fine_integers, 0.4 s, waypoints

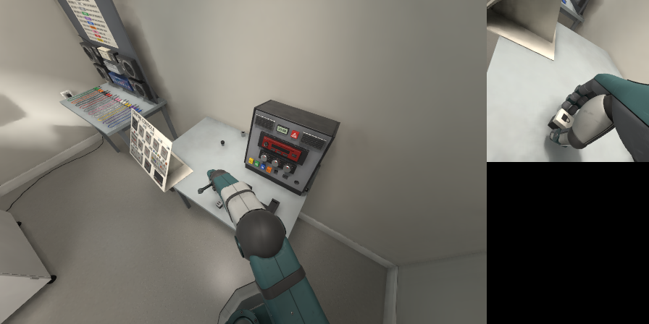R -35 723 36, -7 0 -100, -2 100 0, 38, tips 15 20 125, 21 73 126, 4 74 125. Base. Head 70 51. Camera -35 245 786, 21 59 -78, 94 -33 0
-3473,72275,3573,244,-30744,9,3824,1535,2038,12453,2086,7345,12552,426,7380,12537,0,0,0,12294,8908

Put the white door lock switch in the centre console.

-3487,72297,3561,229,-30757,0,590,1537,3247,12462,2086,6145,12552,426,6180,12537,-1,0,3,12287,8908
